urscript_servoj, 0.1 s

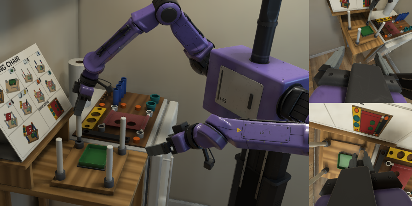R joints 142 1 -27 103 43 -31 -20, 532 -435 1039, 29 -11 -95, -36 -93 0, 20. L joints 118 57 60 120 -39 -33 -31, 474 46 1139, 20 -79 -57, -97 -24 0, 94. Torso joints 835. Base. Camera 1059 784 1735, -53 -72 -44, -82 56 7
servoj([2.4736, 0.0159, -0.4636, 1.8031, 0.7464, -0.5426, -0.3448]) # right
rq_move(200) # right
servoj([2.0669, 0.9928, 1.0555, 2.0969, -0.6787, -0.5732, -0.5397]) # left
rq_move(0) # left
set_torso([0.835])
set_base([0.000, 0.000, 0.0000])

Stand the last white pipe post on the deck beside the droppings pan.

servoj([2.4709, 0.0191, -0.4630, 1.8023, 0.7458, -0.5388, -0.3479]) # right
rq_move(255) # right
set_base([0.000, 0.000, 0.0001])
